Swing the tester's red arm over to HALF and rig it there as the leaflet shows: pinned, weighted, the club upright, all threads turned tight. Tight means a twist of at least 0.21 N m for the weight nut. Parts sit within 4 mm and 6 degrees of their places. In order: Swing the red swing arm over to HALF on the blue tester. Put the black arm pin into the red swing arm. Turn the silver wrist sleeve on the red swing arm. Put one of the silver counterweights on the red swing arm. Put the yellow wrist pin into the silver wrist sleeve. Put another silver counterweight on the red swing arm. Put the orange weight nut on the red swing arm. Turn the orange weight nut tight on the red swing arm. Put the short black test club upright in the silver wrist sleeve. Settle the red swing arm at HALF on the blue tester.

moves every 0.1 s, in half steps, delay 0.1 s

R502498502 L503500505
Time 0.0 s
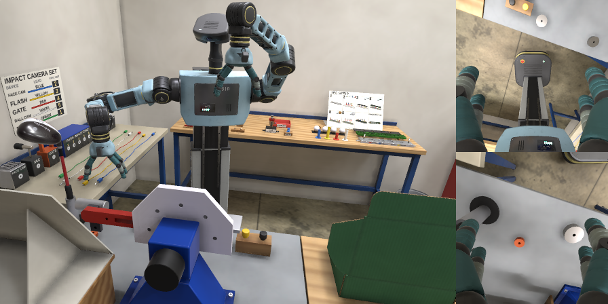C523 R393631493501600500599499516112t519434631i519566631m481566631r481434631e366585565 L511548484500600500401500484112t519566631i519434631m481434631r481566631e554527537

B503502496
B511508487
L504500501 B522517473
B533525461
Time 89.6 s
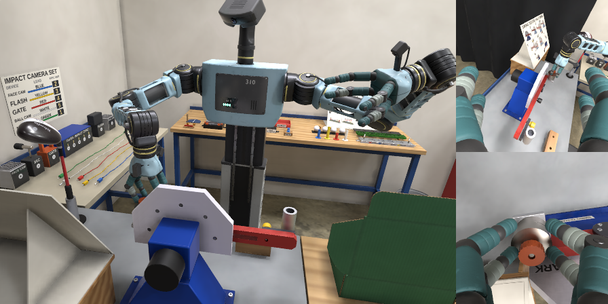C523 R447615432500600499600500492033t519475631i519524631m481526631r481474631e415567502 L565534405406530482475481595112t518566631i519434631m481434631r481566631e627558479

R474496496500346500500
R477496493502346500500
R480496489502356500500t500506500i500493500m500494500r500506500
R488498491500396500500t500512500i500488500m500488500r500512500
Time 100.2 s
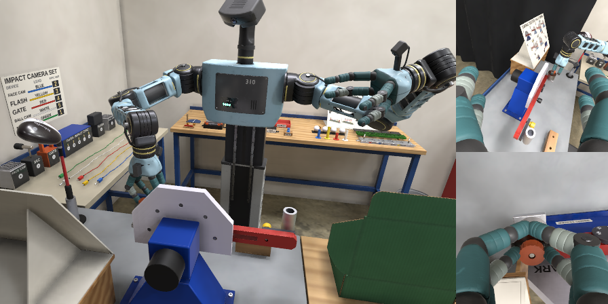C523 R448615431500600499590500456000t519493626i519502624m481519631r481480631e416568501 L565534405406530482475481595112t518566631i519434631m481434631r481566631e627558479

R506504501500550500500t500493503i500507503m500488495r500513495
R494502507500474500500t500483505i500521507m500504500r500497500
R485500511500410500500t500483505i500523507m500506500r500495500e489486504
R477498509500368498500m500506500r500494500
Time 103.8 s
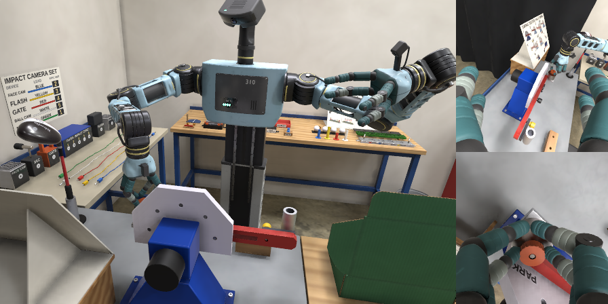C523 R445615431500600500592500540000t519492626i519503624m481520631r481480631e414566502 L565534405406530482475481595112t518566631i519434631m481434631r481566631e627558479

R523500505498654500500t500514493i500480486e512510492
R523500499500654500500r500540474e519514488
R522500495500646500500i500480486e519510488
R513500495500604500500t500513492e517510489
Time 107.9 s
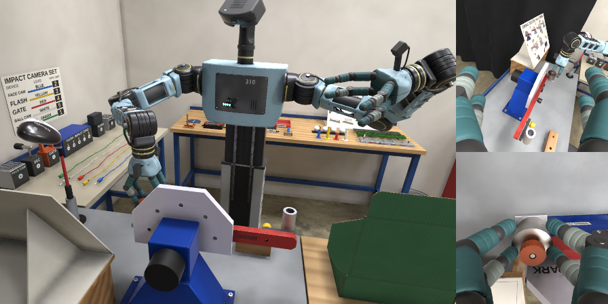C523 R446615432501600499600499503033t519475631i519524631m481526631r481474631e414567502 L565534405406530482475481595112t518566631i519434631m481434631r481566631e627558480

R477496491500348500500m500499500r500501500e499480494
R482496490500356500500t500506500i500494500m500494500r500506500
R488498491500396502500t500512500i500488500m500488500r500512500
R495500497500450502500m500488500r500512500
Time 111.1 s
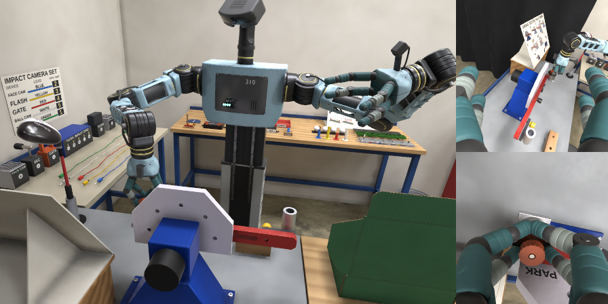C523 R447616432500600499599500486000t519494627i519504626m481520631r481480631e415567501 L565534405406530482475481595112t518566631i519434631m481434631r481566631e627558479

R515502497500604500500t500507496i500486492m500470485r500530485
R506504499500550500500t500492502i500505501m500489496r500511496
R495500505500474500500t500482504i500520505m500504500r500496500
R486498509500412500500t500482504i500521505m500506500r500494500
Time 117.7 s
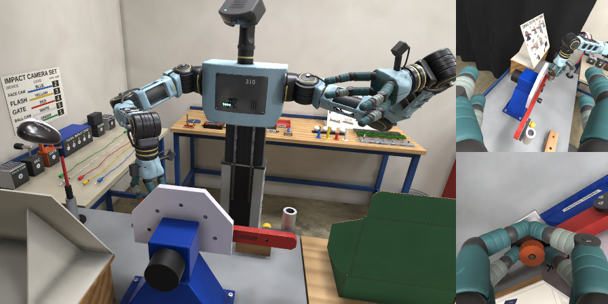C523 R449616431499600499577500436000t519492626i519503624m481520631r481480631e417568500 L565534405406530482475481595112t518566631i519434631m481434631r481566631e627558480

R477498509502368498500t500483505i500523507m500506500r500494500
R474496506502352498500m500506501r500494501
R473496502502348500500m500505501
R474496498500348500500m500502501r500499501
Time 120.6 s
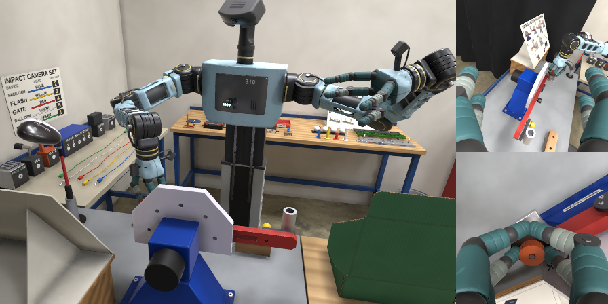C523 R449616431499600499575500434000t519493625i519503624m481520631r481480631e417568500 L565534405406530482475481595112t518566631i519434631m481434631r481566631e627558479

R485498511500404498500t500484505i500520507m500503500r500497500
R479496512500368500500t500483505i500523507m500506500r500494500
R473496508500352500500r500494500
R473496502500348500500i500510502m500505500
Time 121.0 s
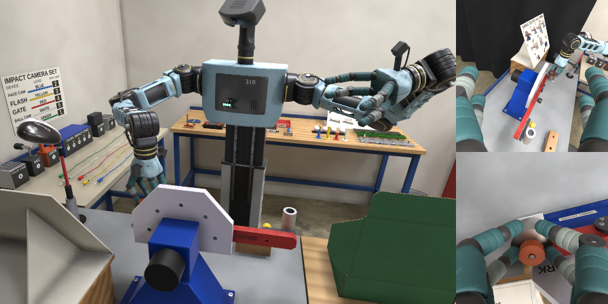C523 R447616432500600499598500481025t519478630i519519630m481524631r481476631e415567502 L565534405406530482475481595112t518566631i519434631m481434631r481566631e627558479

R474498496502348500500m500502501r500498500e494478501
R479498493502346500500m500500501r500501500
R482498490500354500500t500505500i500494500m500495500r500506500
R487498493500396500500t500511500i500488500m500488500r500512500
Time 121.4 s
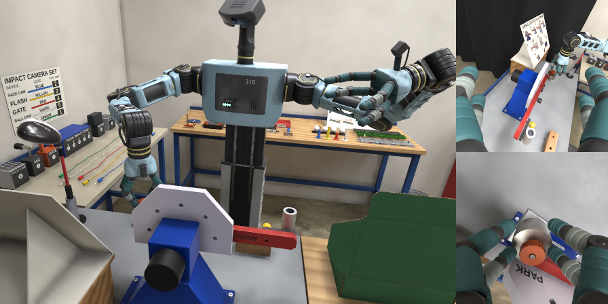C523 R444615431500600500578499563034t519475631i519525631m481526631r481474631e414564502 L565534405406530482475481595112t518566631i519434631m481434631r481566631e627558480

R495500497500450500500t500511500m500487500r500512500
R503502507500526500500t500502499i500496498m500494498r500505498
R509502512498588500500t500507496i500486493m500481492r500519492
R515504516498630502500t500516491i500473483m500466481r500534481
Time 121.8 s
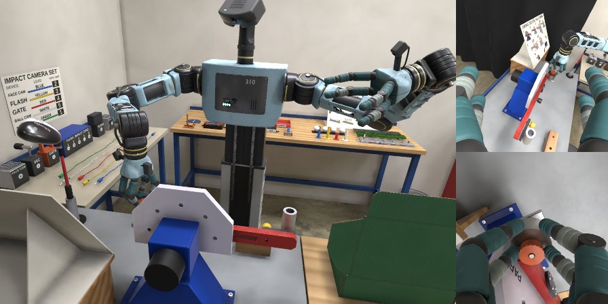C523 R443615430501600501562499579015t519484630i519515630m481521632r481478632e414564502 L565534405406530482475481595112t518566631i519434631m481434631r481566631e627558480

R518502512500648500500t500523487i500466476m500459473r500542473
R521502509500652500500t500517490i500475482m500459473e510510494
R522502503500654500500t500514492i500480486r500541474
R521502497500654500500i500481487
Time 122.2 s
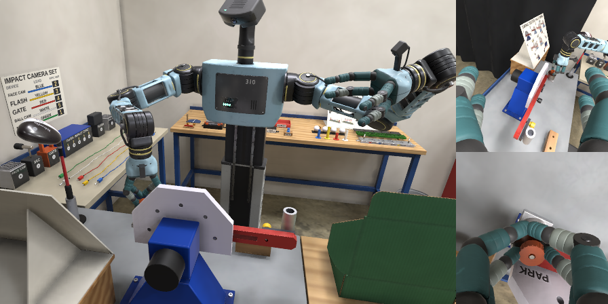C523 R446616432500600500600500508000t519492626i519502623m481520631r481480630e415566502 L566534405406530482475481595112t518566631i519434631m481434631r481566631e627558479

R520502494500646500500
R513500495500606500500
hold
hold
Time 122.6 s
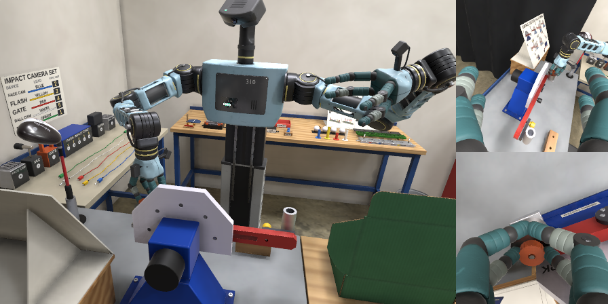C523 R449616431499600500579500439000t519492626i519502623m481519631r481480630e417568500 L566534405406530482475481595112t518566631i519434631m481434631r481566631e627558479

hold
hold
hold
hold
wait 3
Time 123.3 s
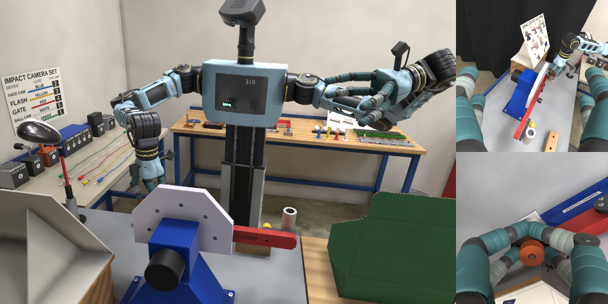C523 R449616431499600500577500436000t519492626i519502623m481519631r481480630e417568500 L565534405406530482475481595112t518566631i519434631m481434631r481566631e627558480

R497502503t500513492i500481487m500460474r500540475
R497504503498498500500t500505497i500491495m500470484r500530484
R492502506500466500500t500492503i500510505m500491497r500510497
R488500509500428500500t500483505i500523507m500505500r500495500
R483502511500400498500i500524507m500506500r500494500
R481504510500392498500t500488503m500506501r500493501
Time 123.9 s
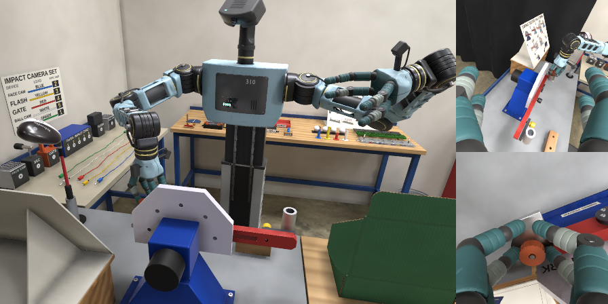C523 R448616432500600499593500462022t519479630i519517629m481523631r481477630e416568501 L565534405406530482475481595112t518566631i519434631m481434631r481566631e627558479

R484502507500420500500m500505500e491488504
Rt500498500r500498500
R495498503500484500500m500502500
Rm500499500r500501500
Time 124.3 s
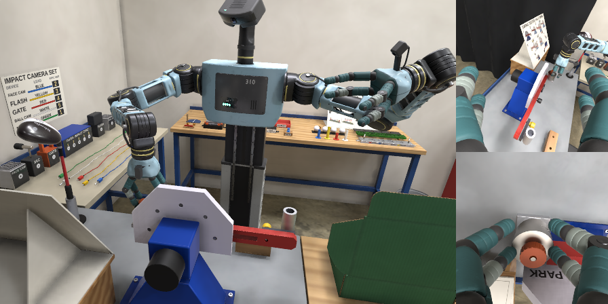C523 R446616432500600499600500497036t519474631i519526631m481528631r481473631e414566502 L565534405406530482475481595112t518566631i519434631m481434631r481566631e627558480

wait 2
R500498502
R502496502t500505500i500496500m500495500r500505500
hold
Ri500496500m500498500r500501500
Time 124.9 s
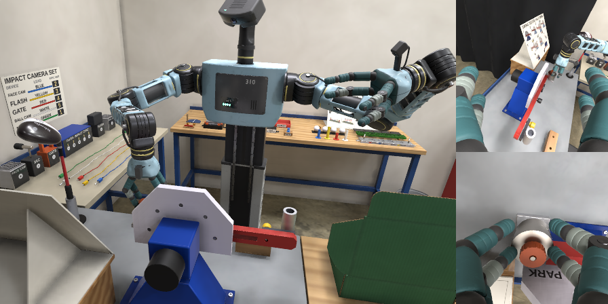C523 R447616432500600500600500497033t519476631i519525631m481526631r481474631e414566502 L565534405406530482475481595112t518566631i519434631m481434631r481566631e627558480

Rt500505500i500496500m500501499r500500499
Rt500505500i500496500m500502500
Ri500496500
Rt500505500i500496500
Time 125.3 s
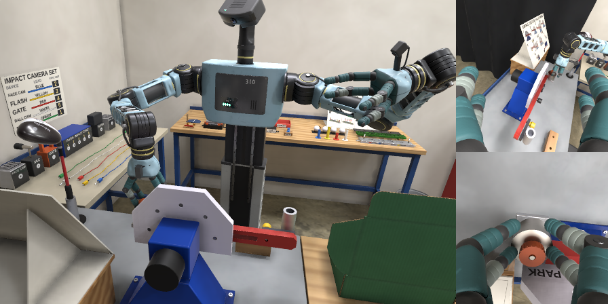C523 R447616432500600500600500497022t519482631i519520631m481525631r481474631e414566502 L565534405406530482475481595112t518566631i519434631m481434631r481566631e627558480

Rt500504500i500496500
Rt500504500i500496500
Rt500505500i500496500
Ri500496500
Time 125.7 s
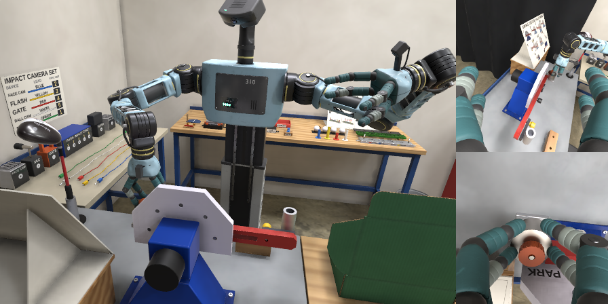C523 R447616432500600500600500497013t519487631i519516631m481526631r481474631e414566502 L565534405406530482475481595112t518566631i519434631m481434631r481566631e627558480

Rt500505500i500496500
Rt500505500i500499500
Rt500505500i500502500
Rt500501500i500499500m500499500
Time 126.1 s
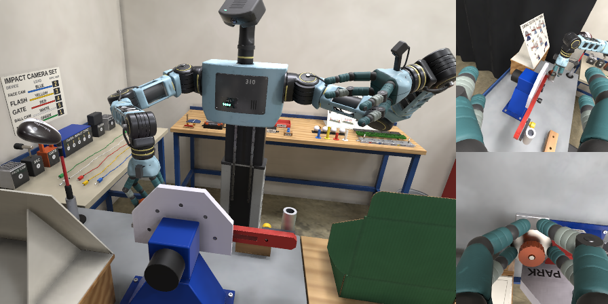C523 R447616432500600500600500497004t519492631i519513631m481526631r481474631e414566502 L565534405406530482475481595112t518566631i519434631m481434631r481566631e627558480

Rt500507496i500487495m500486496r500513497
Rt500502500i500496500m500495500r500504500
Ri500497501m500496500r500503501
Ri500498502m500502501r500497501
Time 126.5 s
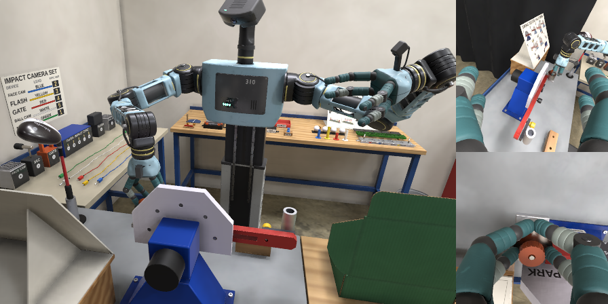C523 R447616432500600500600500497000t519495631i519510631m481522631r481477631e414566502 L565534405406530482475481595112t518566631i519434631m481434631r481566631e627558480

hold
Ri500495500
Rt500512494i500482491m500481494r500519494
Rt500522486i500468478m500465483r500536483
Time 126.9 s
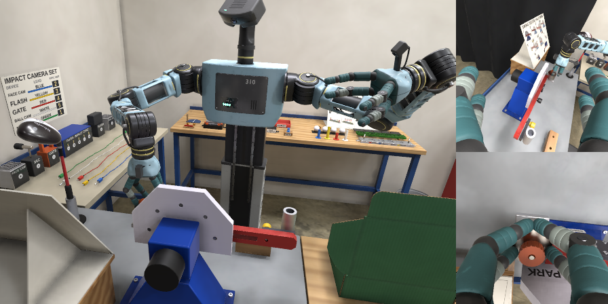C523 R447616432500600500600500497000t519495631i519507632m481521631r481477631e414566502 L565534405406530482475481595112t518566631i519434631m481434631r481566631e627558480

Rt500529479i500460465m500456472r500544473
Ri500461466
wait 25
R500498502500502500500
R502498502500516500500
R505498503500532500500
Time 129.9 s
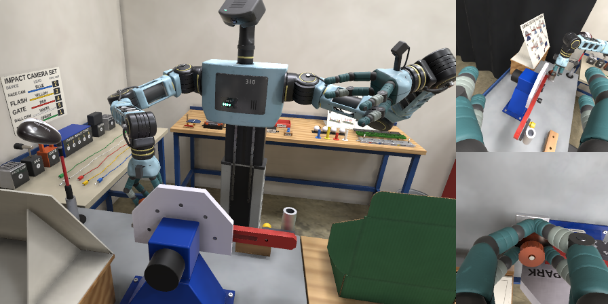C523 R447616432500600500600500496000t519497630i519506631m481519631r481480630e414566502 L565534405406530482475481595112t518566631i519434631m481434631r481566631e627558480

R508498502500544500500
R508498502500550500500
R508498502500550500500
R508498502500552500500
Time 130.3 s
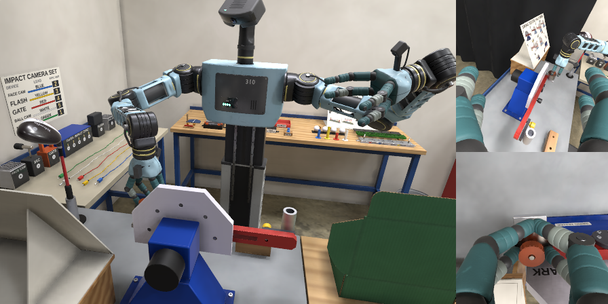C523 R448616432500600500596500473000t519497630i519506631m481519631r481480630e415567501 L565534405406530482475481595112t518566631i519434631m481434631r481566631e627558480

R508498500498552500500
R508498500498550500500
R506498501498536500500
hold
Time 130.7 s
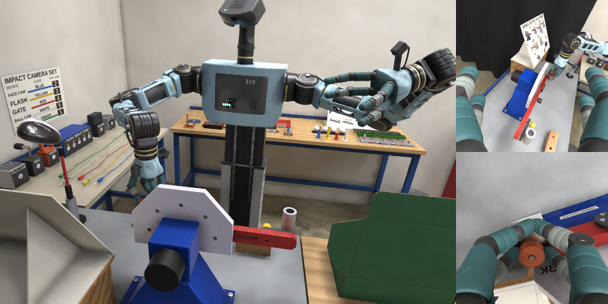C523 R449616431500600499586500448000t519497630i519506631m481520631r481479631e416568501 L565534405406530482475481595112t518566631i519434631m481434631r481566631e627558480

R502498502500510500500
hold
hold
hold
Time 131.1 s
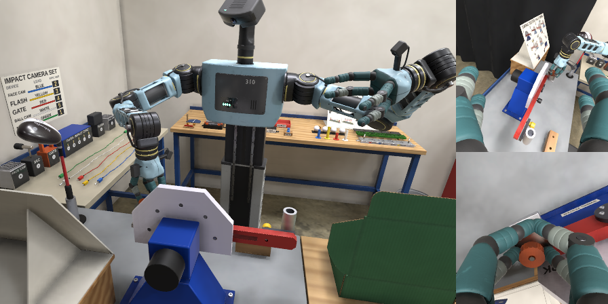C523 R449616432500600500583500444000t519497630i519506631m481519631r481480630e417568500 L565534405406530482475481595112t518566631i519434631m481434631r481566631e627558480

hold
Rt500522484i500465471m500462476r500539477
Rt500504495i500486489m500479490r500522491
Rt500480501i500514499m500503499r500498499
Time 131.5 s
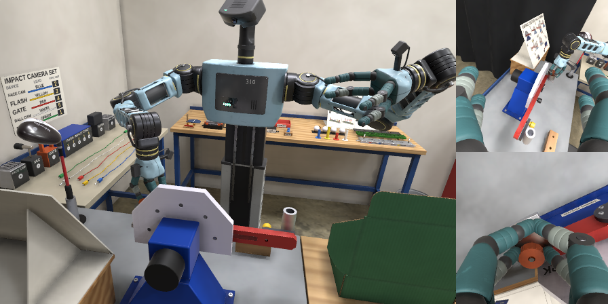C523 R450616432500600500582500443000t519497629i519506630m481519631r481479630e417568500 L565534405406530482475481595112t518566631i519434631m481434631r481566631e627558479

Rt500473502i500525501m500512501r500490501
Rt500475502m500513500r500488500
Rm500512501r500489501
Rt500495500m500505500r500495500
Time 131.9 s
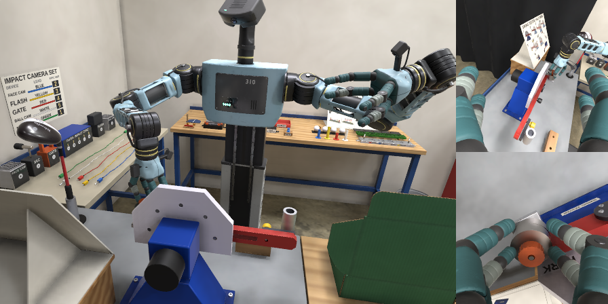C523 R449616431500600499582500443042t519470631i519528631m481531631r481469631e417568500 L565534405406530482475481595112t518566631i519434631m481434631r481566631e627558479

Rm500501500r500499500
R499494504m500499500r500501500
R499486504
R499472504r500501500
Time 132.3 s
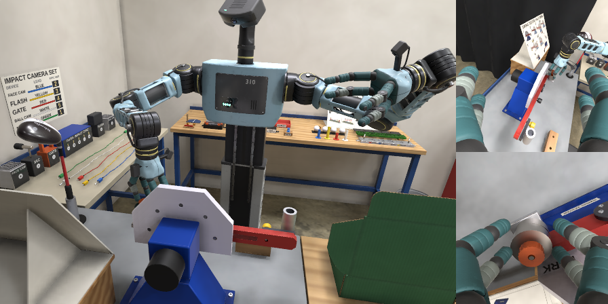C523 R449615431500600499582500443046t519469631i519531631m481532631r481468631e416568500 L565534405406530482475481595112t518566631i519434631m481434631r481566631e627558480

R499456504
R497434503
R498414502
R498412502
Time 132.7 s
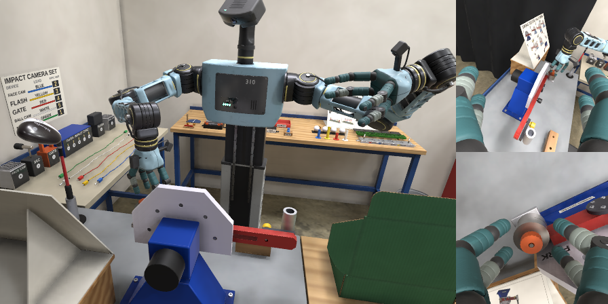C523 R449606431500600499582499443046t519469631i519531631m481532631r481468631e416565500 L565534405406530482475481595112t518566631i519434631m481434631r481566631e627558480

R500426502
R500450502
R499474504
hold
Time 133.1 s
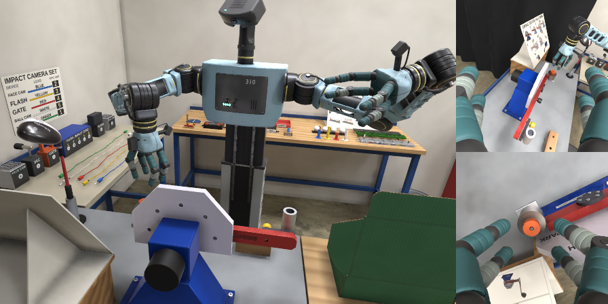C523 R449596431500600499582500443046t519469631i519531631m481532631r481468631e417561498 L565534405406530482475481595112t518566631i519434631m481434631r481566631e627558480

hold
hold
Re500492498
R500490502e500484498 L499490504e498490498
R498476502e500472498 L499476504e498476498
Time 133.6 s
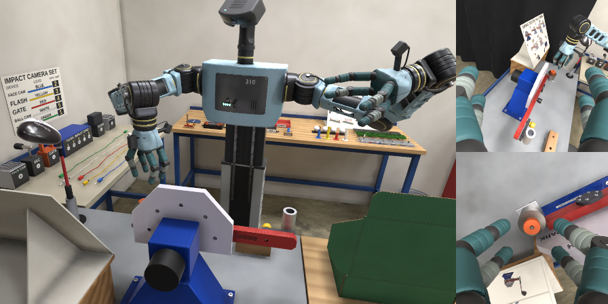C523 R449596431500600499582500443046t519469631i519531631m481532631r481468631e417560498 L565534405406530482475481595112t518566631i519434631m481434631r481566631e627558480

R497460503e503460497 L499458504e495462495
R499442504e503448497 L497442503e494450492
R499438504e505444497 L497438503e492446492
R499438504e505442497 L497438503e495444493
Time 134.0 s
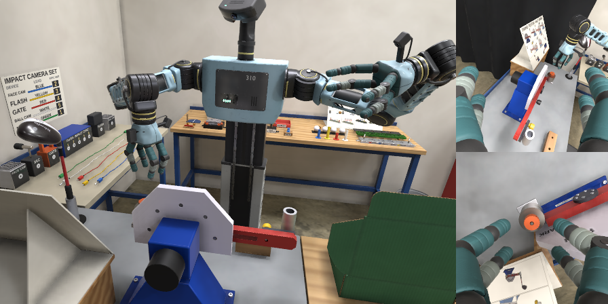C523 R449589431500600499582500443046t519469631i519531631m481532631r481468631e417552498 L565527405406530482475481595112t518566631i519434631m481434631r481566631e627551479

R499440504e505442497 L499438504e495444495
R499442504e503442497 L499440504e497442497
R499444504e503442497 L499442504e498442498
R497446503e503446497 L497446503e498446498
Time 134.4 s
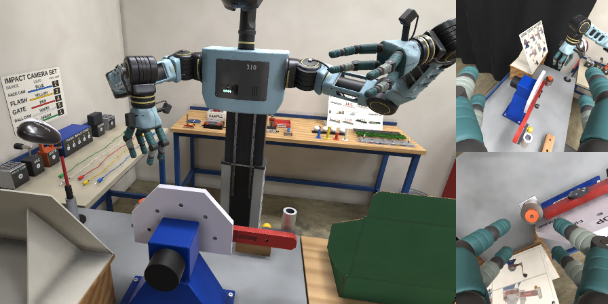C523 R449579431500600499582500443046t519469631i519531631m481532631r481468631e417543498 L565517405406530482475481595112t518566631i519434631m481434631r481566631e626541479

R497450503e503450497 L497450503e497450497
R498452502e505450497 L497452503e498450498
R500460502e502452498 L499460504e500454502
R500474502 L499472504e500466500
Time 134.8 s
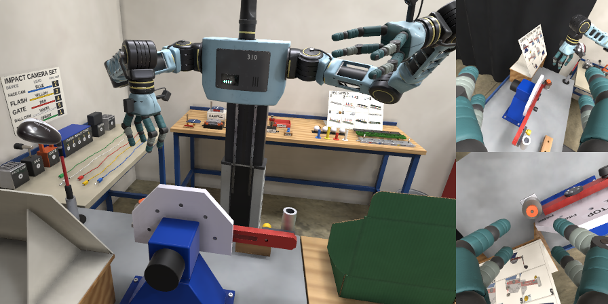C523 R449571431500600499582500443046t519469631i519531631m481532631r481468631e417534498 L565509405406530482475481595112t518566631i519434631m481434631r481566631e627533479

R499488504
hold
hold
hold
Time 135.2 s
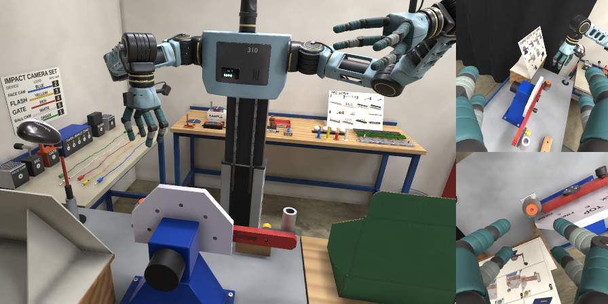C523 R449569431500600499582500443046t519469631i519531631m481532631r481468631e416532498 L566507405406530482475481595112t518566631i519434631m481434631r481566631e627531480

B500499502
B498495511
B497489525
L496496507500500500500 B495482540
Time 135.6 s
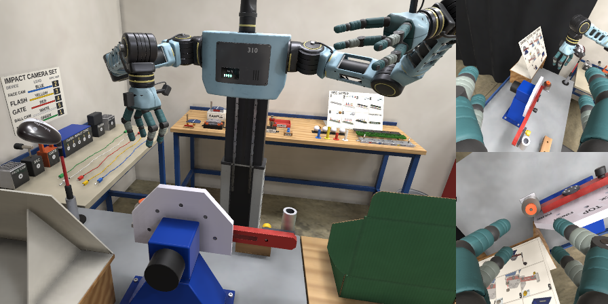C523 R451569430500600499583500445046t519469631i519531631m481532631r481468631e416532496 L568507406407530480473481594112t518566631i519434631m481434631r481566631e628531484

B494476553
B492471563
L494498507 B492468570
B492466574
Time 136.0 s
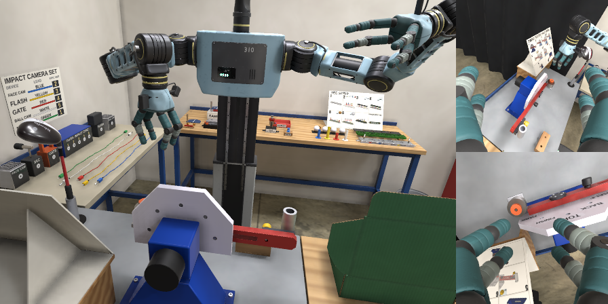C523 R462569425500600499591500459046t519469631i519531631m481532631r481468631e417532483 L581506421411530465459481589112t518566631i519434631m481434631r481566631e627531509

B492466574
B492467571
B493470564
B494475555
